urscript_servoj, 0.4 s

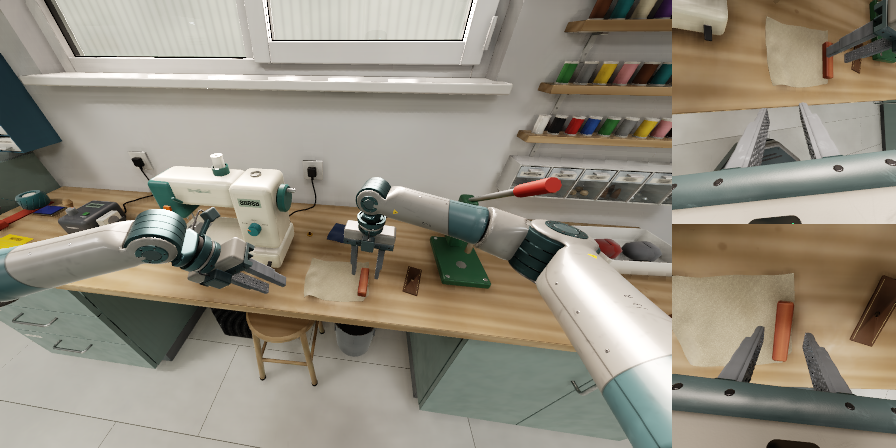R joints 80 17 -83 91 -100 94 -100, 616 -22 54, 0 0 -100, -13 -99 0, 56. L joints 65 69 -65 140 77 -63 79, 480 204 134, 33 -49 -81, 6 -84 53, 44. Torso joints 629. Base. Camera 142 12 588, 79 9 -61, 11 -99 0
servoj([1.3925, 0.3008, -1.4422, 1.5929, -1.7437, 1.6463, -1.7393]) # right
rq_move(143) # right
servoj([1.1430, 1.2027, -1.1335, 2.4483, 1.3446, -1.0963, 1.3872]) # left
rq_move(168) # left
set_torso([0.629])
set_base([0.000, 0.000, 0.0000])

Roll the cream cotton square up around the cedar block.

servoj([1.3572, 0.2935, -1.4680, 1.5743, -1.7787, 1.6094, -1.7781]) # right
set_base([0.000, 0.000, 0.0001])
